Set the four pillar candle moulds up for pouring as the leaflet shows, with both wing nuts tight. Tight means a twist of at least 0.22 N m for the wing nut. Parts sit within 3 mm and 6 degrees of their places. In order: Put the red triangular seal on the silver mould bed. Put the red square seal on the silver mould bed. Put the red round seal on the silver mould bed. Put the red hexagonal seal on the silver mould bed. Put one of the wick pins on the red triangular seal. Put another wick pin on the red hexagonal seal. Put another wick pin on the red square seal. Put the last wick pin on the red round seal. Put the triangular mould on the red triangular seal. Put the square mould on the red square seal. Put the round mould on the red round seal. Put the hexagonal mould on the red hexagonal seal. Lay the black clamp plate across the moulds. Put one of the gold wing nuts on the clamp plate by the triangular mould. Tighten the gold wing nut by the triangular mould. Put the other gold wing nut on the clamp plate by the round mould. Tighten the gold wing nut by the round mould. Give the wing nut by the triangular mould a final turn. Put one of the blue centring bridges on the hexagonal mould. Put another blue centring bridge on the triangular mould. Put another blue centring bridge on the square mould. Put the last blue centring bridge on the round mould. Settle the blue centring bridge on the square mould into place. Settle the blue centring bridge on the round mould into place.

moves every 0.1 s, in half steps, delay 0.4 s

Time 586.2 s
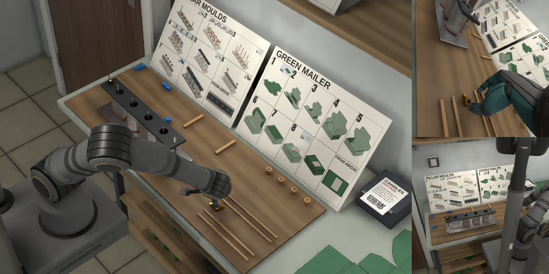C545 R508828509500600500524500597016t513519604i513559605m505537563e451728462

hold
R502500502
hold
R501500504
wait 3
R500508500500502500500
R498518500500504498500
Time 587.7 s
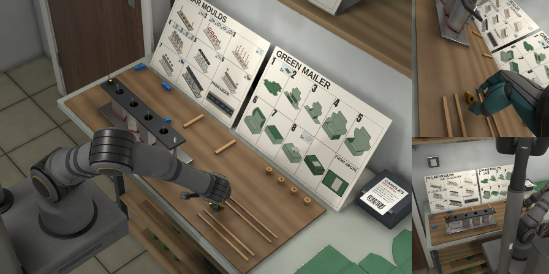C545 R508832509500600500525500597016t513519604i513559605m505537563e453730461

hold
R500502500
hold
hold
hold
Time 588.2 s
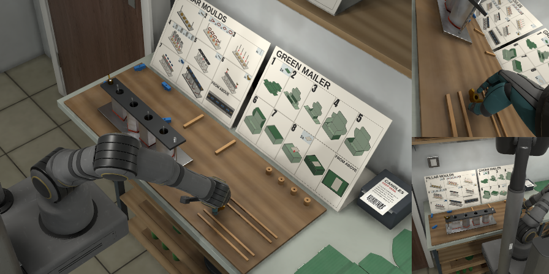C545 R508835509501600500525500597016t513519604i513559605m505537563e454732460

Rt500503500i500497500
Rt500505500i500495500
Rt500505500i500495500
Rt500504500i500494500
Rt500504500i500494500
Ri500494500
Rt500502500i500499500
Rt500503499i501495498m500500499
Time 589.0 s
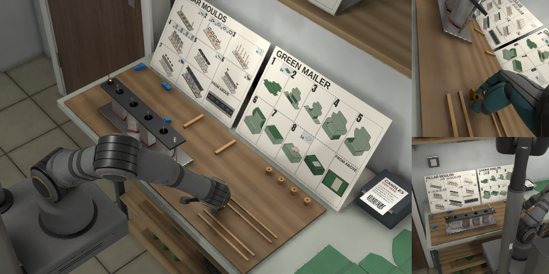C545 R508835509501600500525500597009t513524604i513554606m505537563e454732460

Rt501507498i502491497m500500497
Rt501508498
Rt501509498m500500497
Rm500500497
hold
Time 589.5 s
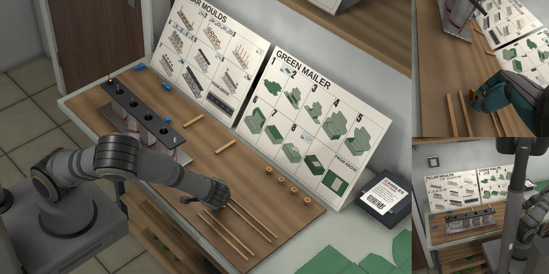C545 R508835509501600500525500597006t513525604i513550605m505537562e454732460

R502496502m500500497
R502492502
R500486502
R500480500m500500498
R500476500
R500474500
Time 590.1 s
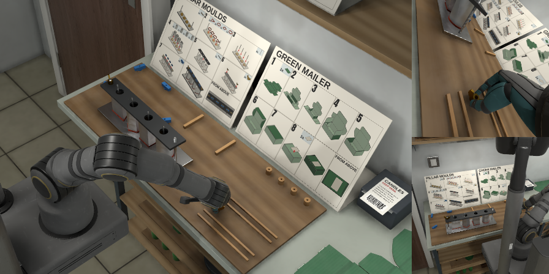C545 R508835509501600500525500597005t513526604i514550605m505537557e454732460

R500474500m500500498
R500474500
R502480500
hold
hold
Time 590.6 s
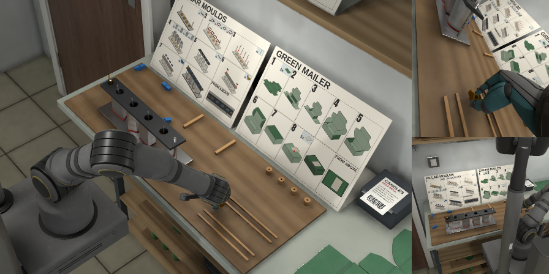C545 R508831509501600500525500597005t513526604i514550606m505537555e452729461

hold
hold
R492484513500496500500
R481468527500490500500
R466444545500480500500
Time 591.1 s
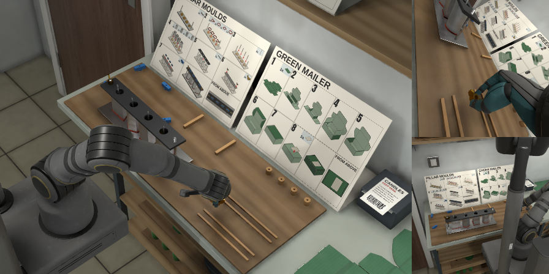C545 R508828509501600500525500597005t513526604i514550606m505537553e451728462

R456428560500472500500
R448416570500462500500
R445408576500456500500
R443408578500452500500
R443408576500452500500
R445410574500452502500t502508498m500501499
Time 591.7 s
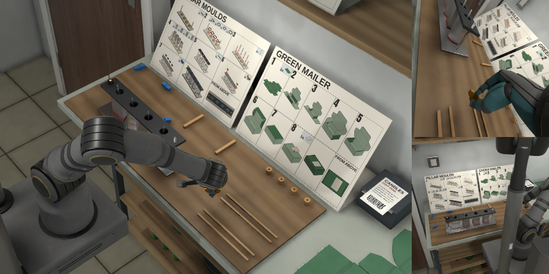C545 R503819516501600500515500599005t513526604i514550606m505537553e445722467

R445416574500450502500
R443436578500450502500
R442460580502450500500
R443496578502456500500
R448524572502462500500
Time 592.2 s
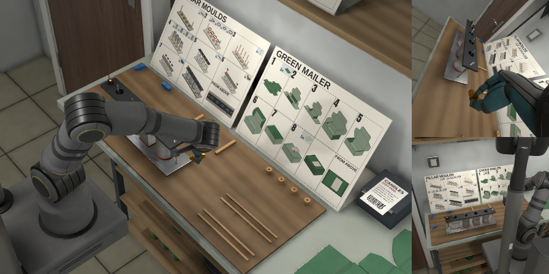C545 R492801531502600500483500599005t513526605i514550606m505538553e438716476

R458542556500472500500
R471546540500482500500
R484534522
hold
hold
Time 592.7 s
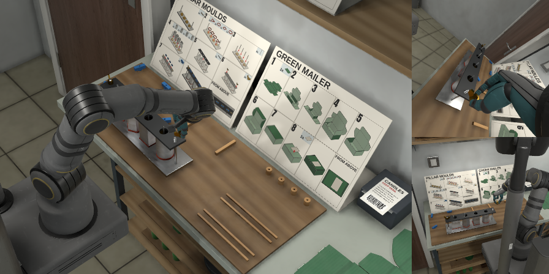C545 R481797546501600501454500589006t514526605i514550605m505538552e442717479

hold
hold
hold
R500502500
R500506500500498500500
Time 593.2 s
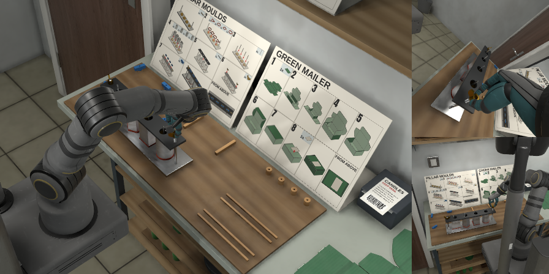C545 R479803549501600501449500586006t514526605i514550605m505538552e445719480

R500508500
R502508500
R502508500
R502508500
R502508500
R500510500
R500510500
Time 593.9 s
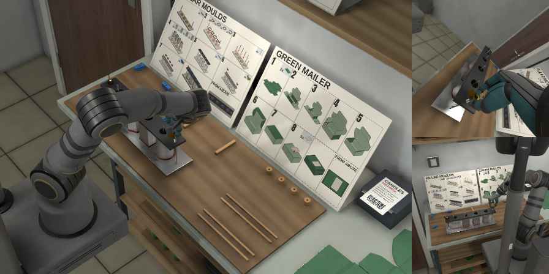C545 R478804549501600501449500586006t514526605i514550605m505538552e446720479

R500512500
R500510500
R500508500
R502506500
hold
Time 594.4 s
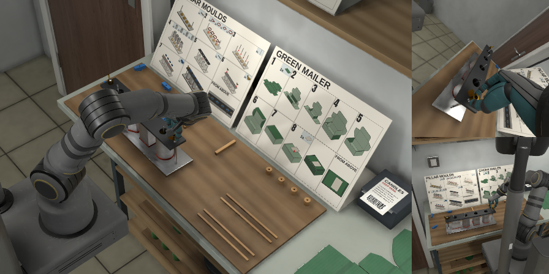C545 R479806549501600501449500586006t514526605i514550605m505538552e447720479

hold
hold
Rt501507498i500495498
Rt500502499i500498499
Rt500499500i500501500
